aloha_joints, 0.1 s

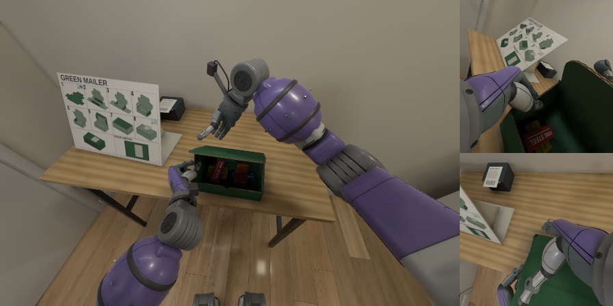R joints 83 13 -48 89 61 -94 86, 509 74 972, -44 61 -66, 77 -13 -63, 96, tips 15 -33 109, 21 127 108, 4 128 110, -12 128 106. L joints 16 20 -35 130 -48 -66 134, 460 111 902, 83 -41 -39, -44 -90 0, 0, tips 16 -39 124, 17 -52 126, 6 -45 63, -10 -43 55. Torso joints 431. Base. Head 0 50. Camera 164 0 1309, 64 0 -76, 0 -100 0
[0.274, 0.350, -0.607, 2.264, -0.838, -1.144, 2.336, 0.00, 0.016, -0.039, 0.124, 0.017, -0.052, 0.126, 0.006, -0.045, 0.063, -0.010, -0.043, 0.055, 1.446, 0.234, -0.836, 1.560, 1.072, -1.633, 1.507, 1.00, 0.015, -0.033, 0.109, 0.021, 0.127, 0.108, 0.004, 0.128, 0.110, -0.012, 0.128, 0.106, 0.431, 0.000, 0.000, 0.000, 0.001, 0.871]

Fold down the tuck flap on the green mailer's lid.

[0.273, 0.352, -0.606, 2.263, -0.838, -1.141, 2.338, 0.00, 0.016, -0.054, 0.118, 0.019, -0.039, 0.121, 0.006, -0.045, 0.063, -0.010, -0.043, 0.055, 1.425, 0.243, -0.847, 1.586, 1.064, -1.623, 1.520, 1.00, 0.015, -0.031, 0.110, 0.021, 0.126, 0.109, 0.004, 0.127, 0.111, -0.013, 0.128, 0.107, 0.431, 0.000, 0.000, 0.000, 0.001, 0.871]
